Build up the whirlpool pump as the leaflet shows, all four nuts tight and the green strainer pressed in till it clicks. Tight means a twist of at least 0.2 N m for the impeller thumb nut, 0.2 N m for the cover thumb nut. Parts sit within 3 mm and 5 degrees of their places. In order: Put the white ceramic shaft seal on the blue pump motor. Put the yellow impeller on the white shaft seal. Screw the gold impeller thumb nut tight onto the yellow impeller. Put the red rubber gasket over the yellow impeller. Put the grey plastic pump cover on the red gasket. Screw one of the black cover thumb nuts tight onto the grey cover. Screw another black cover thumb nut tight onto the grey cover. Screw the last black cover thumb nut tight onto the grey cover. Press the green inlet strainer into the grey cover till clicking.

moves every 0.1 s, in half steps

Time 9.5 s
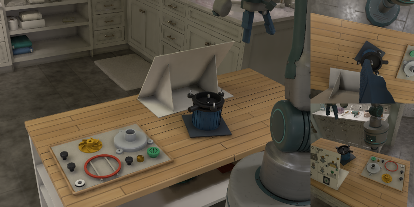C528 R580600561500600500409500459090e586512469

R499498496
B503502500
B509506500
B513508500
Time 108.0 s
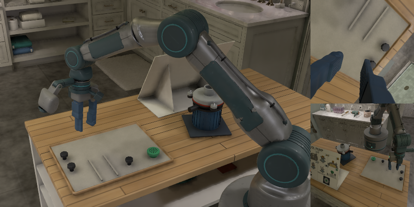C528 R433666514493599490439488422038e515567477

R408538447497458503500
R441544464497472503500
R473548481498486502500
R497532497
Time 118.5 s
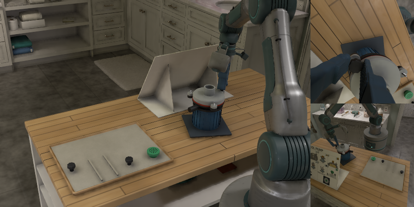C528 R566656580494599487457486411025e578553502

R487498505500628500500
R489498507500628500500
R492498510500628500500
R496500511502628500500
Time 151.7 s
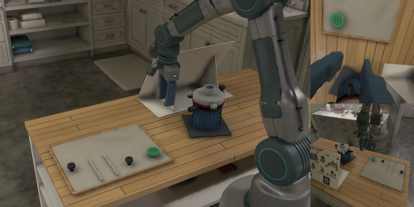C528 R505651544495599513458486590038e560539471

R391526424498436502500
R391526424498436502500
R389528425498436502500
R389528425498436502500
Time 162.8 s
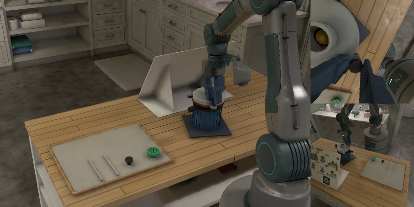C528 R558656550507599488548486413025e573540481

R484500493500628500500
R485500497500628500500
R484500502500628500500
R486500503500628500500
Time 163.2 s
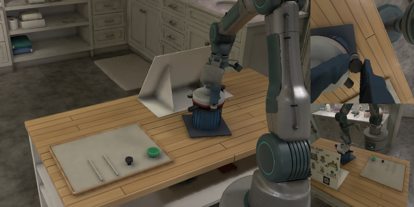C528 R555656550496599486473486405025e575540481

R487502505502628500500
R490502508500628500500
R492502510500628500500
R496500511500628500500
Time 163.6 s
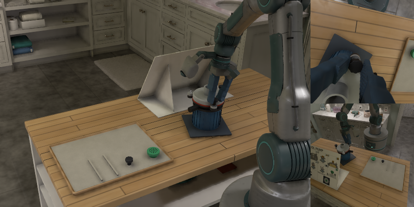C528 R553656552487599494409486462025e576538478

R499500513502628500500
R503500512502628500500
R507500511500628500500
R510500508500626500500
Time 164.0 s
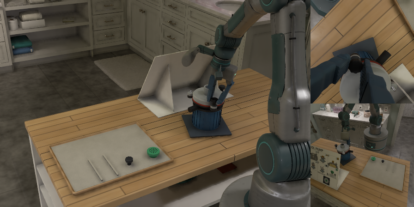C528 R553656555488599508419486557025e576537474

R512498506500624500500
R513500503500622500500
R515500503500622498500
R516500498500622498500
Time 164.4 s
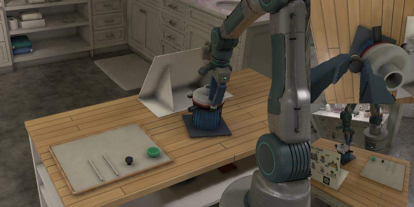C528 R556656557498599514490486599025e575537473

R515500495500622498500
R514500491500622500500
R514500489500624500500
R510500490500592500500
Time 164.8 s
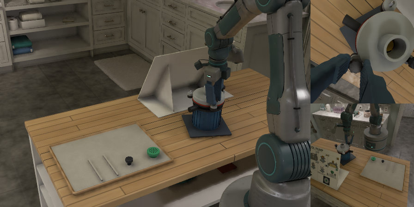C528 R558656556509599510568486572025e574537474

R505500493500546498514
R503498497500510498509
R504498499
R504496499
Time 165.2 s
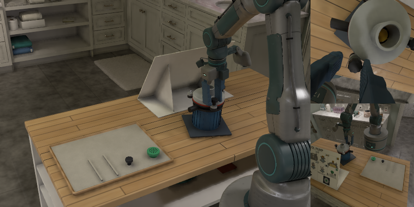C528 R559656555512599508581486557039e573538475

R502496500
hold
hold
hold
hold
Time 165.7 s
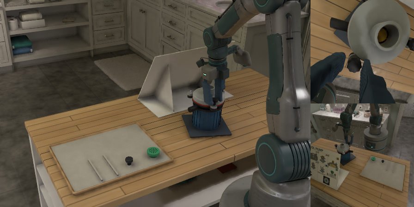C528 R559656556512599508581486557034e573538475

R495498503500452500500
R489496507500404500500
R487496507500376500500
R486496503500376502500
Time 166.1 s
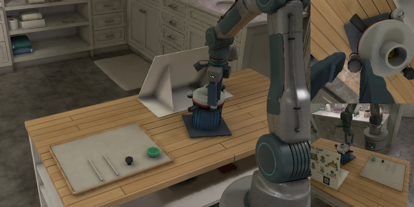C528 R557656557505599513531486594034e574537474

R484498500500374502500
R483498498500374500500
R482498494500376500500
R484498491500376502500
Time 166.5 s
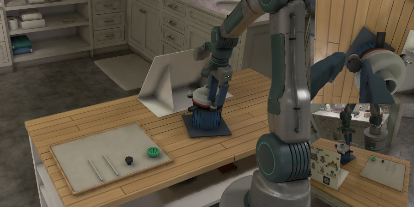C528 R554656557495599512458487590034e576537473

R487498487500374502500
R490498484500374502500
R494498481500376500500
R496498480498376500500
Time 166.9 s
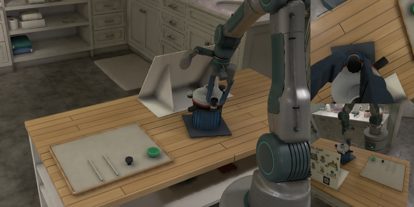C528 R552656554487599504404486526034e576537475

R499496480498374500500
R504498481498374500500
R508498482500376500500
R511498483500376500500
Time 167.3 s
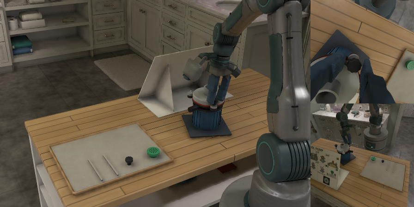C528 R553656551490599491425486435034e576539478

R513498487500376500500
R514498491500376500500
R517498494500376498500
R518498496500376498500
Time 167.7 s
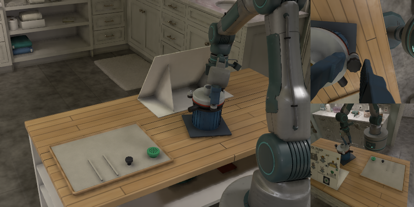C528 R556656549500599487501487401034e574540480

R516498500500376498500
R515498503500376498500
R514498507500376500500
R513498511500376500500
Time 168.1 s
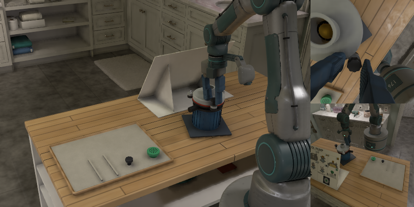C528 R559656550510599491576486437034e573540480

R509500514502376500500
R505500513502382500500
R502498508502424500500
R499498504502468498477
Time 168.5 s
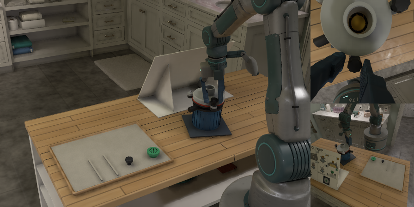C528 R560656553513599499599487496034e573539478

R496498499
hold
hold
hold
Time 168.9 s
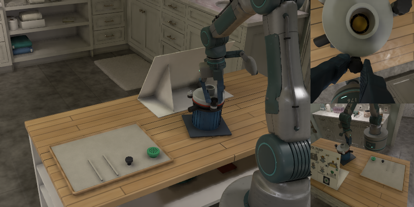C528 R559656553515599500599485498025e572539478

hold
R496498493500550502500
R495498487500598502500
R493498485500624502500
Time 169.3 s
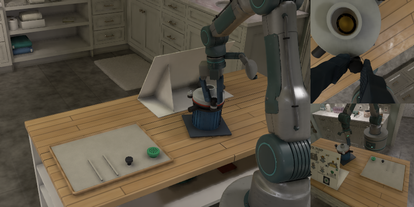C528 R559656552513599494589485458025e572539479

R491496488500624502500
R490496490500626502500
R486498493500626502500
R487498495502626502500
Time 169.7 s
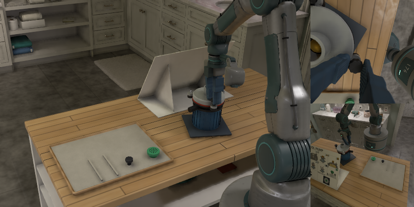C528 R557656550506599487537485408025e573540482

R485498497502626502500
R485498499502628502500
R486498501500628500500
R489498505500626500500
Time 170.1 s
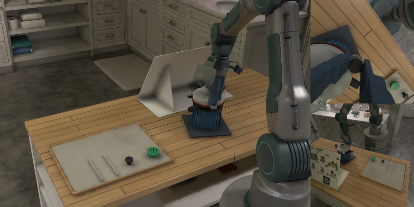C528 R554656551492599488443486419025e575540481

R490498508502624500500
R494498510502624500500
R496498511502624500500
R498498511502624500500
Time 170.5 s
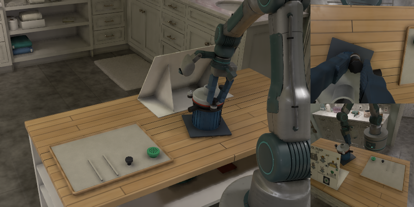C528 R552656553486599498401486491025e576538478

R502498510500624500500
R505498511500624500500
R508498508500624500500
R510498508502624498500
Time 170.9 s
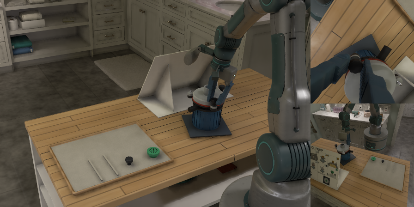C528 R553656556490599509429486569025e576537474

R513498505500624498500
R515498501500624500500
R514498499500622500500
R513498495500620500500
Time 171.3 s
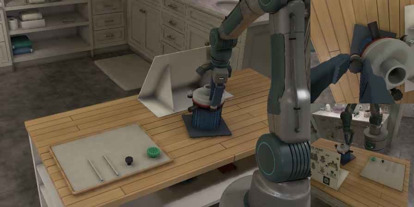C528 R556657557500599514506486599025e575537473

R515498493500622500500
R512498489500624500500
R511498487500620498500
R506498488500580498500
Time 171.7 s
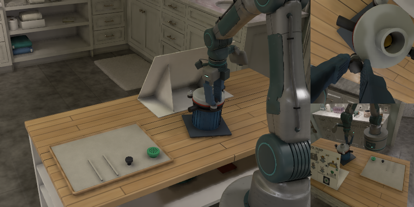C528 R559657556511599509577486562025e573537474

R503498493500536500514
R502496498500506500509
R504494499
hold
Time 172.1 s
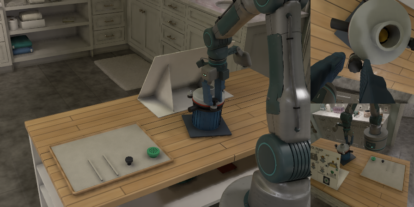C528 R559656555511599508581486557034e573538475

hold
hold
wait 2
R497498503500452500500
R492498508500404500500
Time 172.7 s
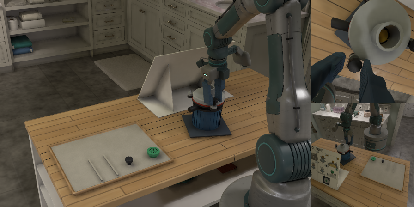C528 R559656556510599509575486565034e574537475

R488496509500376500500
R485496505500376500500
R484496500500376500500
R483496496500374500500
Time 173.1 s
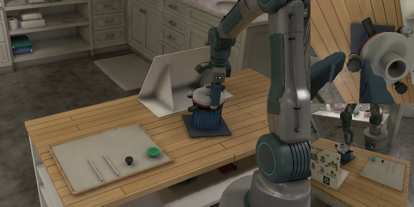C528 R556656557501599513500487599034e575537473

R484496491500374502500
R483498489500376502500
R487498487500376502500
R489498486500374500500
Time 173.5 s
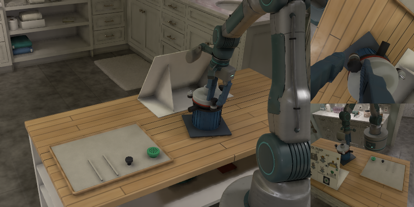C528 R553656556491599510432487572034e576537474

R492498483500374500500
R496498480498376500500
R499496480498376502500
R506498480498374500500
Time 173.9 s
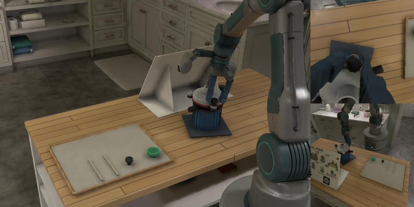C528 R552656553487599498402486483034e576538477

R508498482500374500500
R511498483500376500500
R513498487500376500500
R516498490500376500500
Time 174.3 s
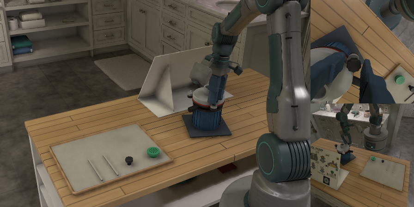C528 R554656550493599489450487414034e575539479

R517500494498376498500
R518500496500376498500
R515500503500376498500
R515498505500376500500
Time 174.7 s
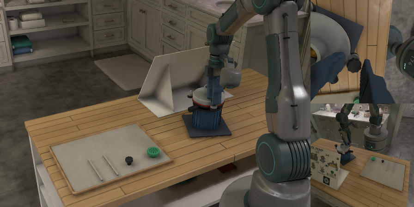C528 R557656549504599487533486407034e573540480

R514498509500376500500
R512498509502376500500
R507498513502376500500
R505498513502384498500
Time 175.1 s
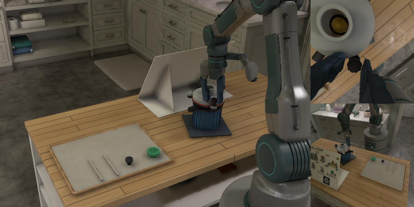C528 R560656552512599495593487465034e573539479

R502500508500424498500
R498498502502468500477
hold
R498496498
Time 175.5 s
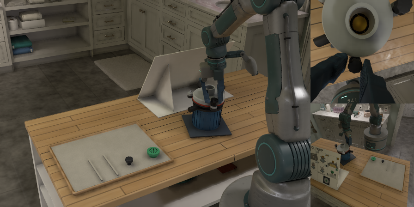C528 R560656553514599500599486498026e572539478

hold
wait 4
R500494498
hold
hold
